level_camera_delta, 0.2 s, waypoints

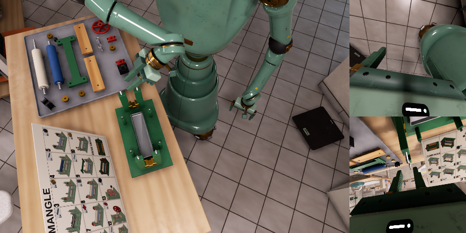R -155 713 455, -72 65 -25, 30 -2 -95, 29. L 388 1245 591, 0 100 -1, -88 0 48, 110. Base. Camera 1765, 1 91 42, 100 -1 0

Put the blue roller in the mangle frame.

R454486523493511488521 L499499500500500500500
